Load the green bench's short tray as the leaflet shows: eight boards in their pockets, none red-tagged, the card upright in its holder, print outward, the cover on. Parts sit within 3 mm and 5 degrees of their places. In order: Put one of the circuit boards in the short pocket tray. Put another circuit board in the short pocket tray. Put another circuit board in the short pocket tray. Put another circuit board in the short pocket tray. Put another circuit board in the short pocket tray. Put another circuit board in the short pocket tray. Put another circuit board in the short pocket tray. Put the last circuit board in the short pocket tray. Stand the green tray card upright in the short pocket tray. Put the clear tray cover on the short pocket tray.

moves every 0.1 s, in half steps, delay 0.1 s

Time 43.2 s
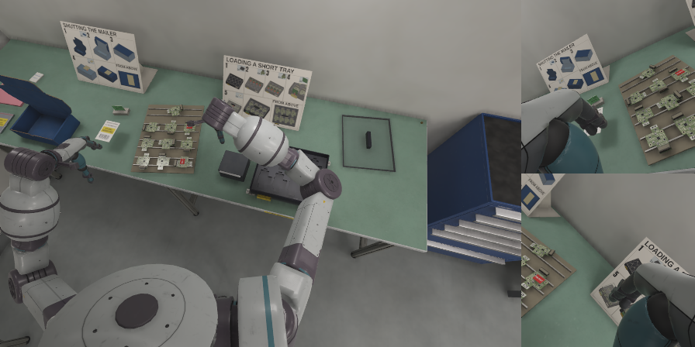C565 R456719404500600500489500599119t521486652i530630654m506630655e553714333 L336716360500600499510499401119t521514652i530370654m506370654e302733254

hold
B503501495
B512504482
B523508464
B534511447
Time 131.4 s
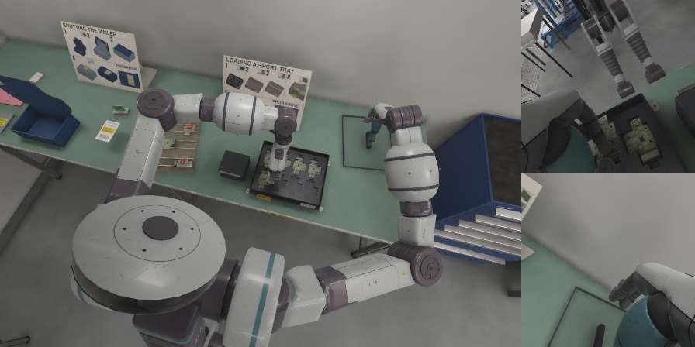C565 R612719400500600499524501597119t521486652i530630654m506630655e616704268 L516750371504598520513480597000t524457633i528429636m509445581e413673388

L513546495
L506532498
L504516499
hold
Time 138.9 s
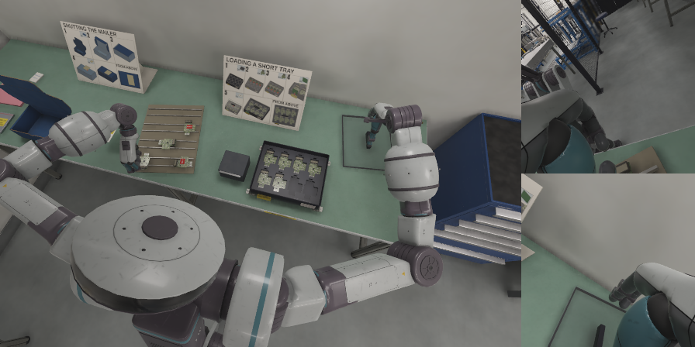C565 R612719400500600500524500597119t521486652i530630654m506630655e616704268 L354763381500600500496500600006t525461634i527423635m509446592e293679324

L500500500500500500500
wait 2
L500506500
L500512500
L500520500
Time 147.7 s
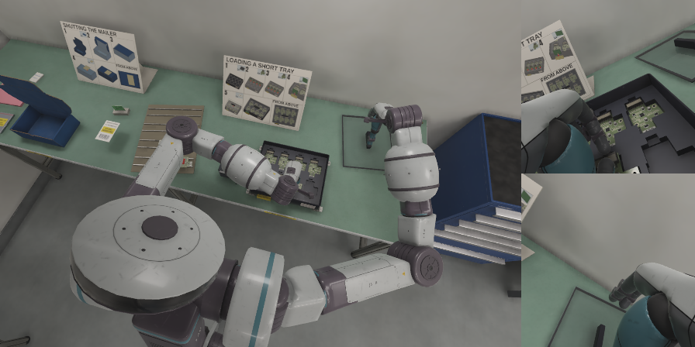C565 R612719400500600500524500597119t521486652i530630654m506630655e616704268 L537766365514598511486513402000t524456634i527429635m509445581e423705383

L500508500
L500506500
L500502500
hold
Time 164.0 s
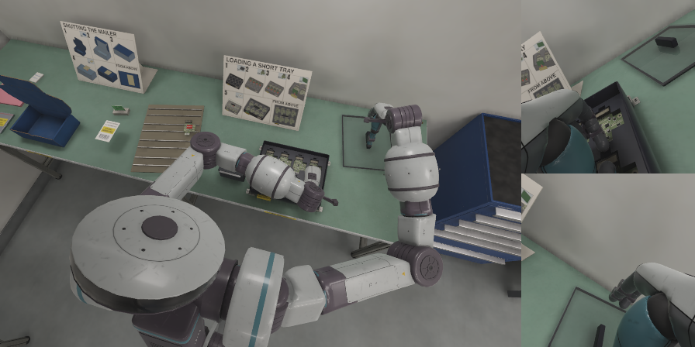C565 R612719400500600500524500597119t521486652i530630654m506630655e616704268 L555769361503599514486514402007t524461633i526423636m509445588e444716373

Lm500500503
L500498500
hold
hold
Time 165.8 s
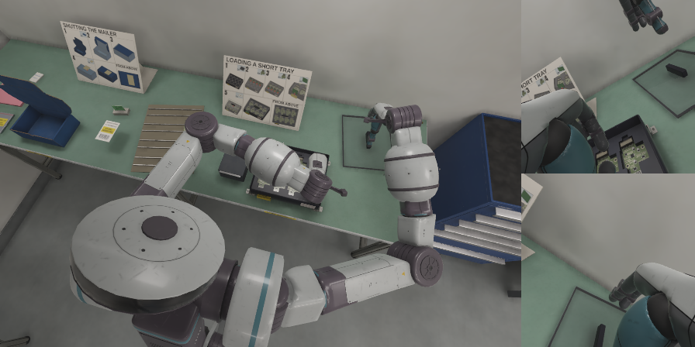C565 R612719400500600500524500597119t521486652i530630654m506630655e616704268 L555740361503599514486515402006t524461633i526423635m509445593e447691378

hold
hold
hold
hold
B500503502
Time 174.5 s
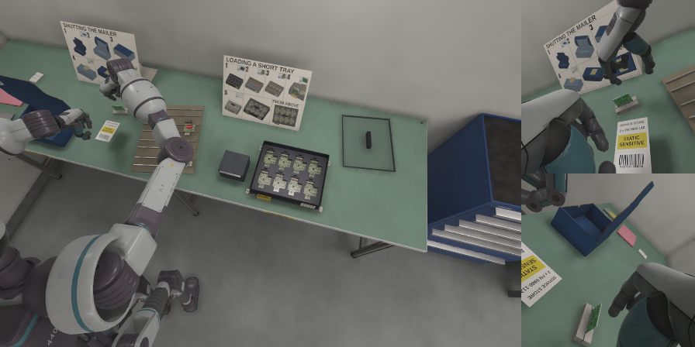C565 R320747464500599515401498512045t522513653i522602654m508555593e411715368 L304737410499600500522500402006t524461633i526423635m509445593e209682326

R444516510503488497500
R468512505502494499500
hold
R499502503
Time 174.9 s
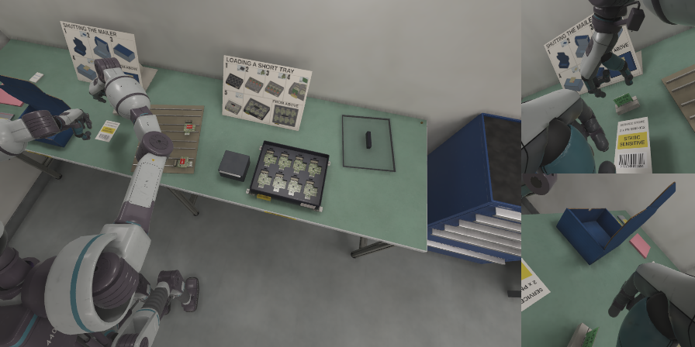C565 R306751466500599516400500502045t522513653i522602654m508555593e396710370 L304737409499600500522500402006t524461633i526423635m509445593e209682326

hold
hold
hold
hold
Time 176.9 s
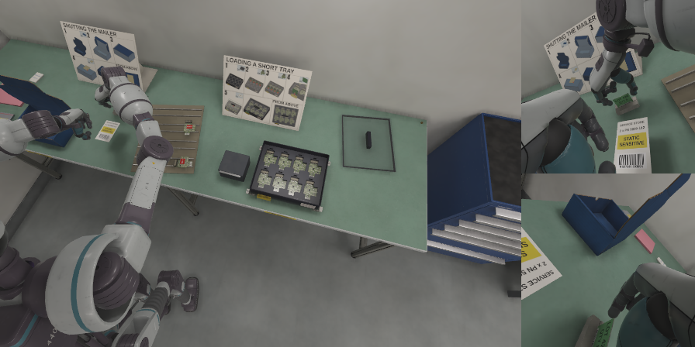C565 R306763466500598517400500502040t522516653i522599654m508555593e395715368 L304737410499600500522500402006t524461633i526423635m509445593e209682326

Rt500504500i500495500
Rt500504500
Rt499504500i500496500
Rt500501500i500498500m500500499
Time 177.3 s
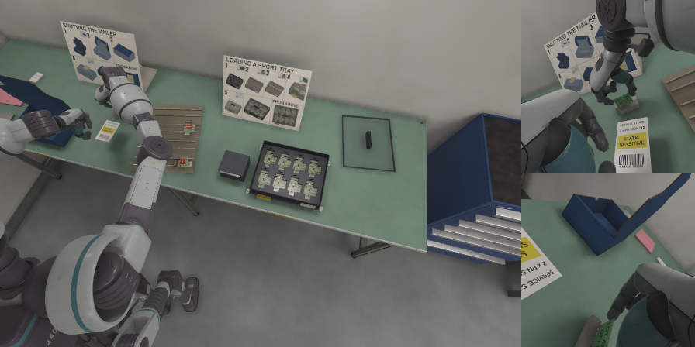C565 R306763466500598517400500502034t522520653i522594654m508555593e395715368 L304737410499600500522500402006t524461633i526423635m509445593e209682326

Rm500500497
Rm500500496
Rt500503500i500497500
Rm500500498
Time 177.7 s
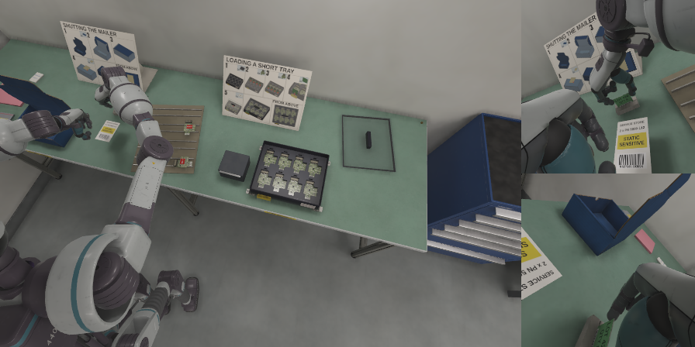C565 R306763466500598517400500502034t522520653i522594655m508555590e395715368 L304737410499600500522500402006t524461633i526423635m509445593e209682326

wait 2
R500496500
R500492500
R500486500
R500478500
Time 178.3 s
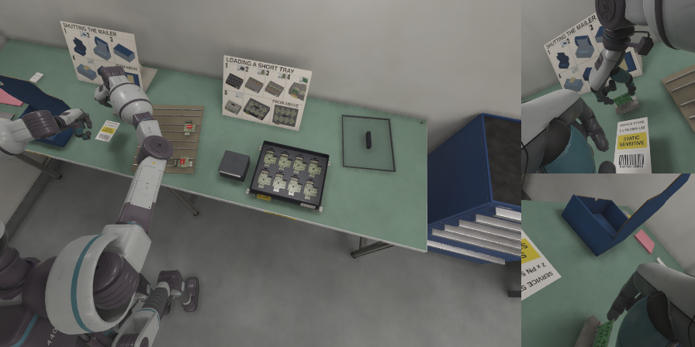C565 R306762466500598517400500502034t521520653i522594655m508555588e395715368 L304737410499600500522500402006t524461633i526423635m509445593e209682326

R502462499
R505446496
R512428491500502500500
R522420485e541478506
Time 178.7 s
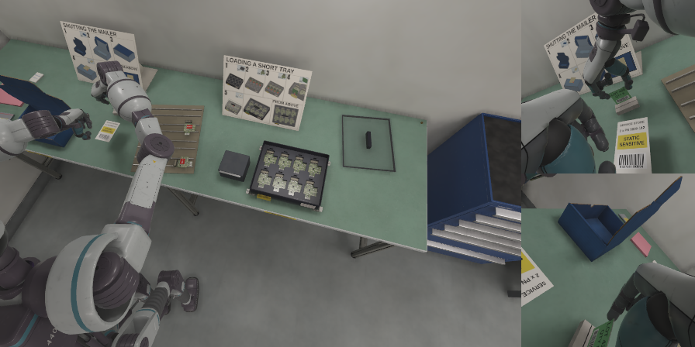C565 R307753466500598518400500502034t521520653i522594655m508555588e396713369 L304737410499600500522500402006t524461633i526423635m509445593e209682326

R544426473502504499500e571490502
R564444460e593506493
R584472446500504500500
R596488437500502500500
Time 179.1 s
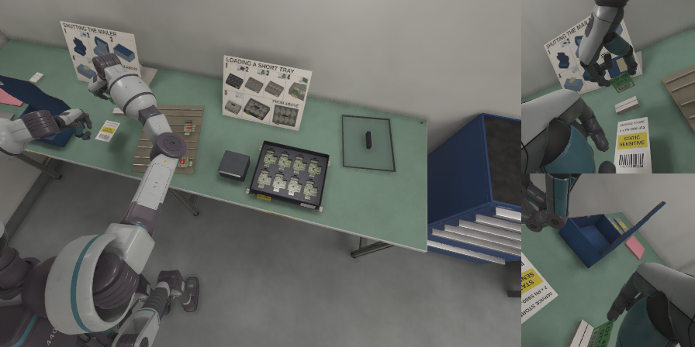C565 R316740460501598519400500504034t521520653i521594655m508555588e409711369 L304737409499600500522500402006t524461633i526423635m509445593e209682326

R603500432500504500500
R605500432
R605502432498502501500
R605502432499502498500e613516448
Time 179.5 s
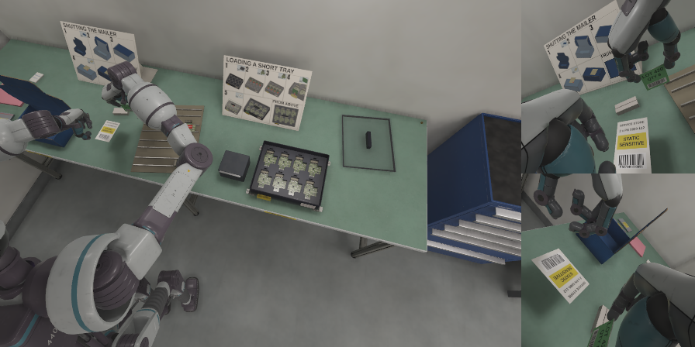C565 R337739446502598521400500507034t521520653i521594655m508555588e433718362 L304737410499600500522500402006t524461633i526423635m509445593e209682326

R605502432499504498500e613510444
R605502432
R605504432498504501500
R605502432500504500500 L500500500
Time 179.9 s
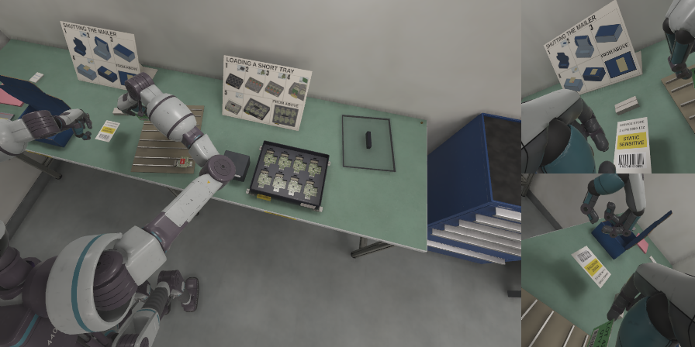C565 R358739433503598522400501509034t521520653i521594655m508555588e456721351 L304737409499600500522500402006t524461633i526423635m509445593e209682326

R607502431
R607500431500502500500
R605500432500504500500
R605502432e597472409
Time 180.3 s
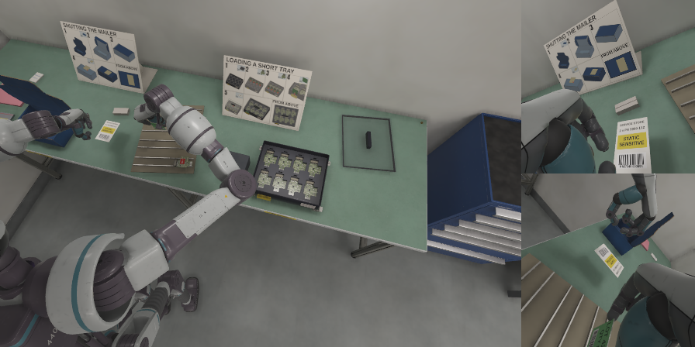C565 R379739419503597524401500511034t521520653i521594655m508555588e476721336 L304737409499600500522500402006t524461633i526423635m509445593e209682326

R605502432499504498500
R607502431
R605502432500504500500
R606500434
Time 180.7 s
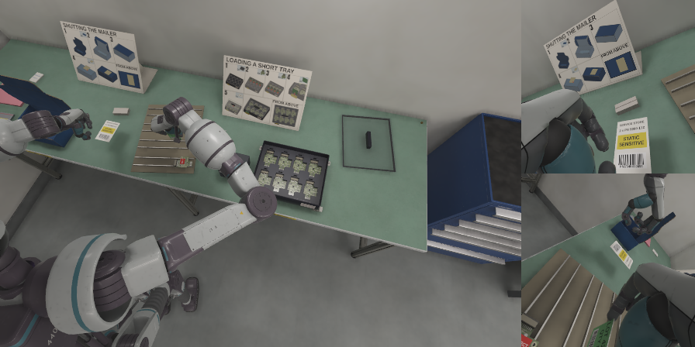C565 R399739406504597524401501514034t521520653i521594655m508555588e495715317 L304737410499600500522500402006t524461633i526423635m509445593e209682326

R605500432500504500500
R605500432
R602500435500504500500
R599500438
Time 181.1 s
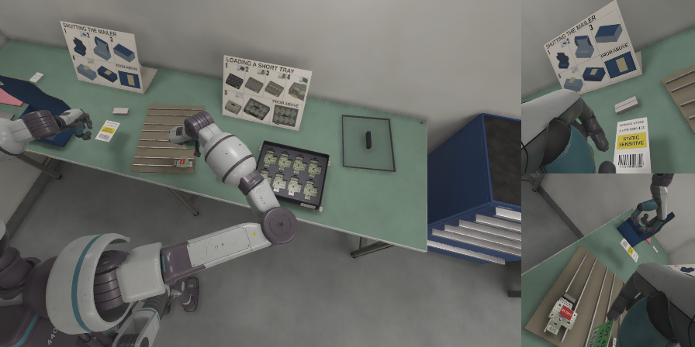C565 R420739392505597525401501516034t521520653i521594655m508555588e511700293 L304737409499600500522500402006t524461633i526423635m509445593e209682326

R593500440502502499500
R591500441502502499500e516344405
R592500438502504499500e504360405
R600500436
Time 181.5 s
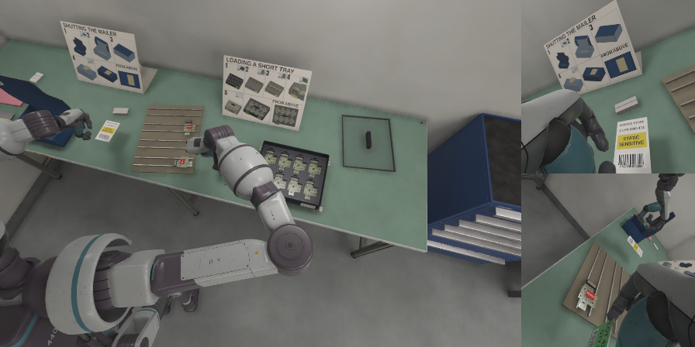C565 R439739380506596526402501518034t521520654i521594655m508555588e519669272 L304737409499600500522500402006t524461633i526423635m509445593e209682326

R605502432500504500500
R606500434500504500500
R605500432500504500500
R603502432500504500500
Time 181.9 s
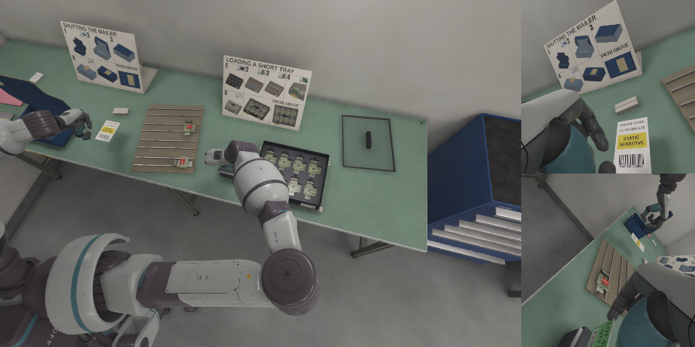C565 R460739367506596528402500521034t521520654i521594655m508555588e517648253 L304737409499600500522500402006t524461633i526423635m509445593e209682326

R605500432502504499500
R603502432
R603502432502502499500
R597506434500502500500
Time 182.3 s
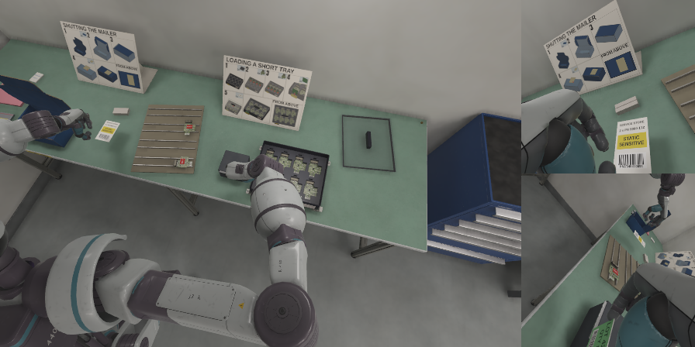C565 R481739353507595529403500523034t521520654i521594655m508555588e513641236 L304737409499600500522500402006t524461633i526423635m509445593e209682326

R588514442499504498500e486492450
R571528455e492496473
R550540469e498504490
R532548482e504512501
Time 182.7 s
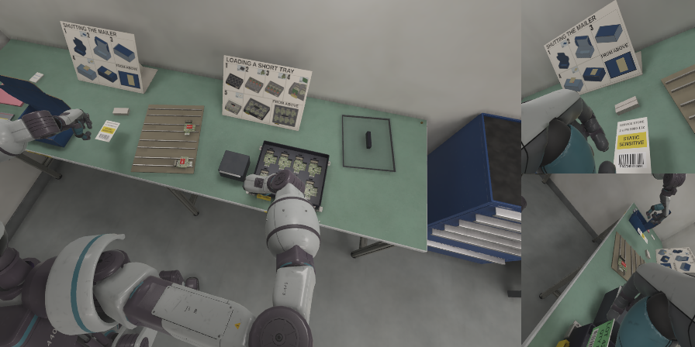C565 R497743343507595530403499525034t521520653i521594655m508555588e511640225 L304737409499600500522500402006t524461633i526423635m509445593e209682326

R516544490e505510509
R507532495
R503518497
hold
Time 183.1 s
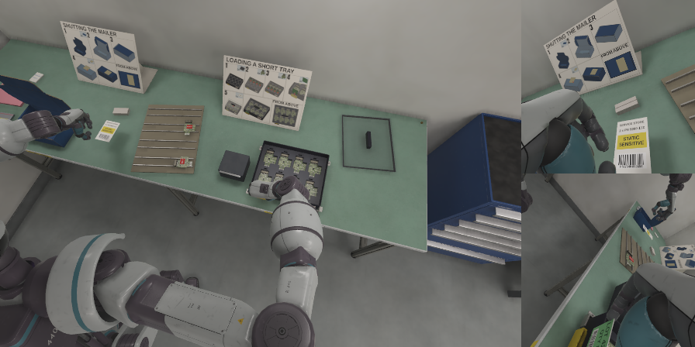C565 R501750341508595529403500525034t521520654i521594655m508555588e512642226 L304737410499600500522500402006t524461633i526423635m509445593e209682326

hold
hold
R500504500
R500506500
R500512500502500499500
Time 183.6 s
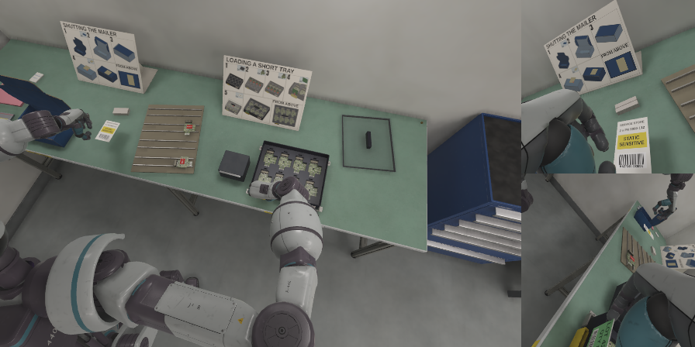C565 R501751340508595529403500525034t521520654i521594655m508555588e512643226 L304737409499600500522500402006t524461633i526423635m509445593e209682326

R499516498
R497520499
R498518501501502502500
R500518500
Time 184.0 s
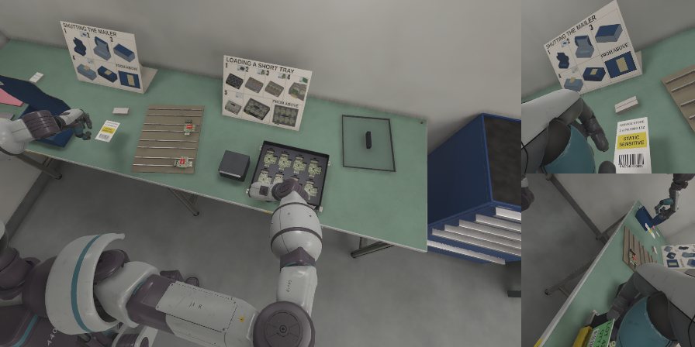C565 R500754340508595530403500525034t521520654i521594655m508555588e512644226 L304737409499600500522500402006t524461633i526423635m509445593e209682326

R500516500498500501500
R501514502
R501512504496500501500
R502512506492500503500
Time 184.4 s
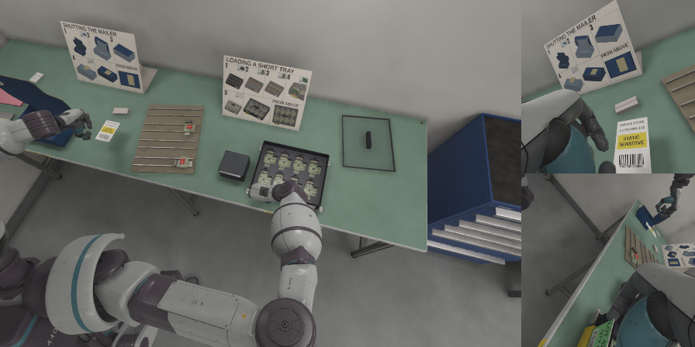C565 R500757340507595529403500525034t521520654i521594655m508555588e513645228 L304737409499600500522500402006t524461633i526423635m509445593e209682326

R502512506490500502500
R503512508490500502500
R502510506492500501500
R499508504494500502500
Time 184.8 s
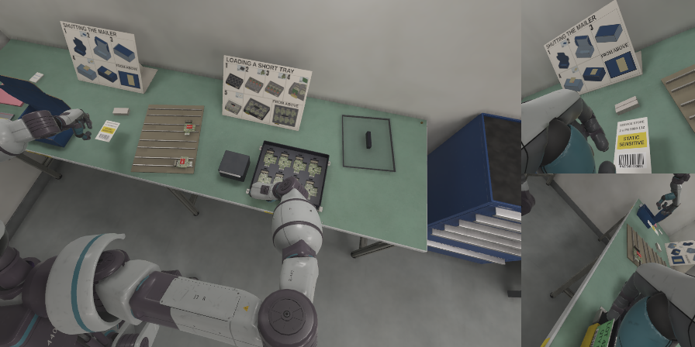C565 R501760341506597524403500526034t521520654i521594655m508555588e514646232 L304737410499600500522500402006t524461633i526423635m509445593e209682326

R501504502496500501500
hold
hold
hold
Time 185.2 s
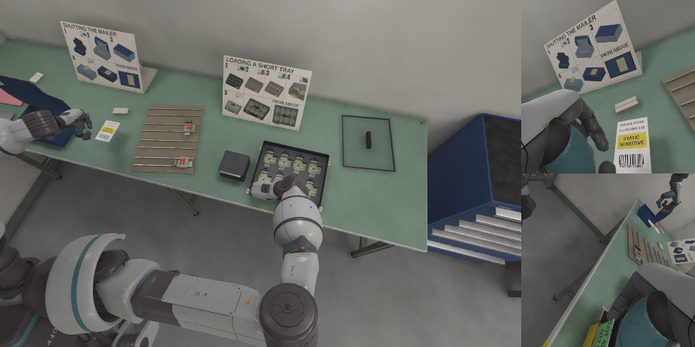C565 R501761342505598521403500526034t521520654i521594655m508555588e515647234 L304737409499600500522500402006t524461633i526423635m509445593e209682326

Rt500501500i500499500
Rt500501500i500499500
Rt500499500i500501500
hold
Rt500498500i500501500
Rt500498500i500502500
Rt500495500i500505500
Rt500495500i500506500m500500502
